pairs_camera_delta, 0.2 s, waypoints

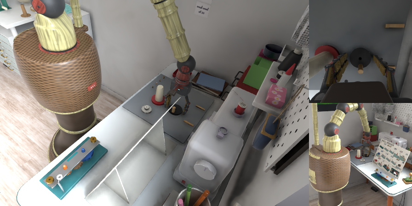R 115 25 1065, -9 70 71, 84 43 -33, 90. Base. Camera 1542, 8 -70 -71

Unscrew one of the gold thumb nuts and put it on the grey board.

position x=+1 y=-9 z=-9
